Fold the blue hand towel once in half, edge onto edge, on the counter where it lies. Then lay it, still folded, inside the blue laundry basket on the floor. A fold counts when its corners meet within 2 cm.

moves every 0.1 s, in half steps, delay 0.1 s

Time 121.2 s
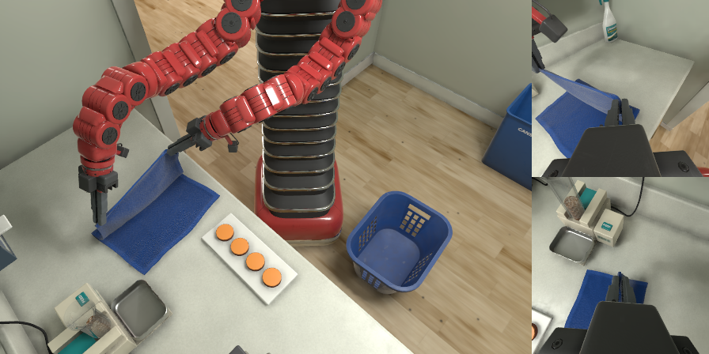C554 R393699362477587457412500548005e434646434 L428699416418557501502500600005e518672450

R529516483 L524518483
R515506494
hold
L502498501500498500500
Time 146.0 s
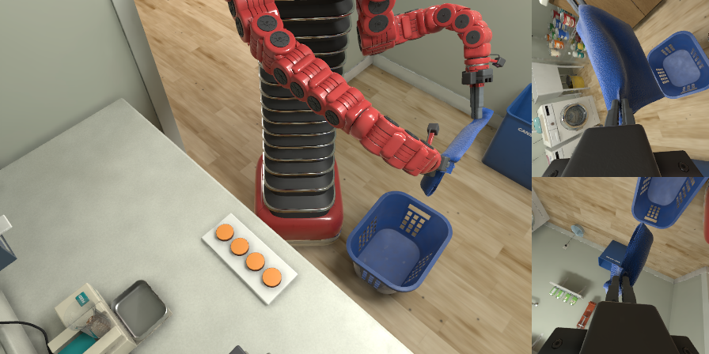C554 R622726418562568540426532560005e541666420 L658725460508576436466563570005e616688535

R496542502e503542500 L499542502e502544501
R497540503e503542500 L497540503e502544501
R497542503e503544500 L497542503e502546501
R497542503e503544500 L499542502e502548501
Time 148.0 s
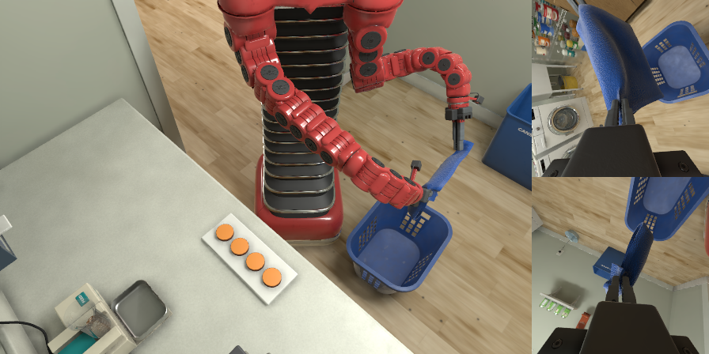C554 R621765418562568541426532560005e541705420 L658764460509576436466563570005e616727535

R497540503e503542500 L497540503e502544501
R497540503e503542500 L497540503e500544500
R497538503e503540500 L499538502e502542501
R497538500e501540498 L499540502e502542501
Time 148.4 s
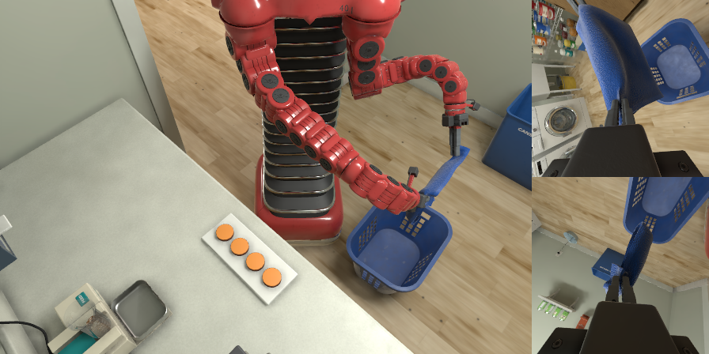C554 R622773418562568541426532560005e541712420 L658771460509576436466563570005e616734535

R497538500e501542498 L499538502e504544501
R497534503e500540497 L499534502e506542502
R497526503e500534497 L499524502e504534501
R497516503e501522498 L499516502e504524501
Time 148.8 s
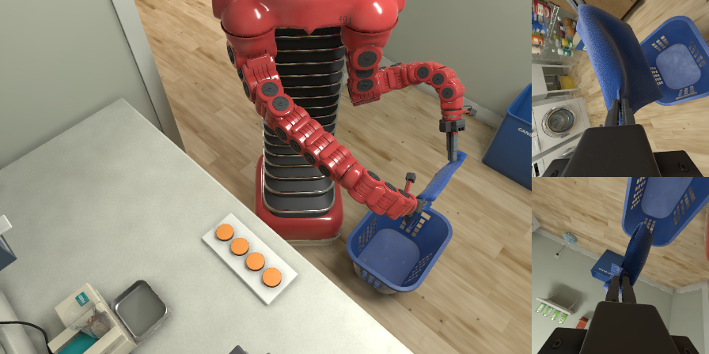C554 R622780418562568540426532560005e541720419 L658778460509576436466563570005e616742535

Re501512498 L499508502
hold
hold
hold
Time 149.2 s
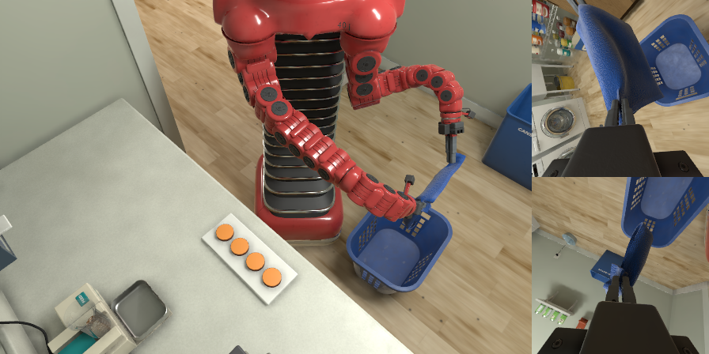C554 R622782418562568540426532560005e541723419 L658781460508576436466563570005e617745535

hold
R497502503 L499502502
R497510503e503510500 L499510502e500512500
R496522502e503522500 L499522502e500524500
R496532502e503534500 L499532502e500536500
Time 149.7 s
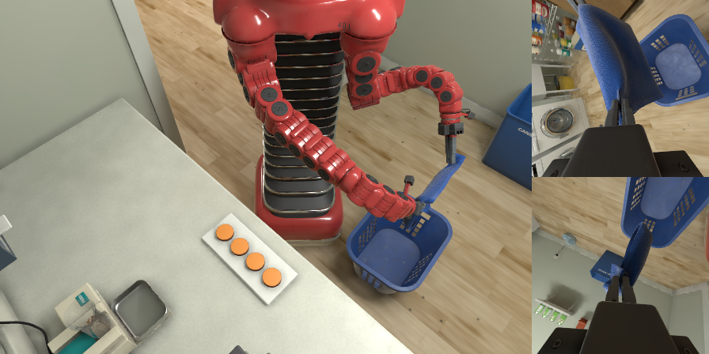C554 R621783418562568540426532560005e541723419 L658782460508576436466563570005e617745535

R497542500e506540499 L499542502e497544500
R499550502e507546501 L499550502e497548500
R499550502e506546499 L497550503e497548500
R497546503e503546500 L499546502e500546500
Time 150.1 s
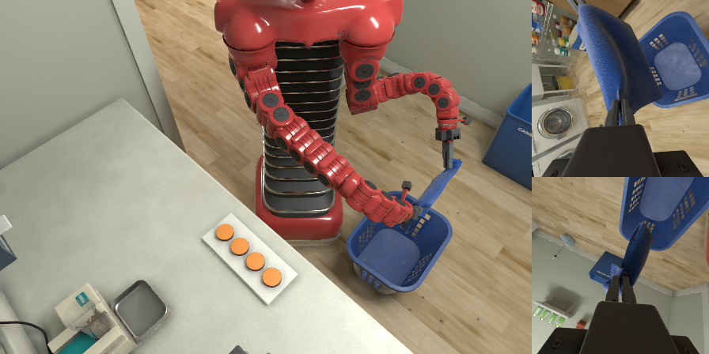C554 R621792418562568541426532560005e541732420 L658791460508576436466563570005e616754535

R497540503e501542498 L499540502e502544501
R496542502e501544498 L499542502e502546501
R497546500e503546500 L499546502e500548500
R497546500e503546500 L499546502e500548500
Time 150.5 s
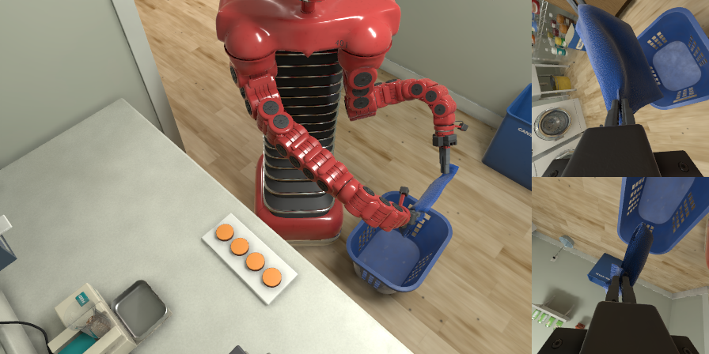C554 R621799418562568540426532560005e541738420 L658798460509576436466563570005e616760535

R497544503e503546500 L500544503e500548500
R497540503e503542500 L500540503e503544500
R497536503e501540498 L499536502e502542501
R497542500e503542500 L499542502e502544501
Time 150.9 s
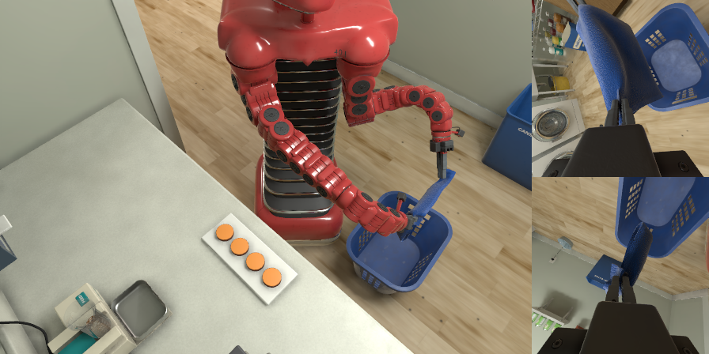C554 R621807418562568541426532560005e541746420 L658806460508576436466563570005e616768535

R499540502e501544498 L499542502e502546501
R497546503e503548500 L499546502e500550500
R497542503e503544500 L500542500e502546501
R496542502e501544498 L499542502e500546500
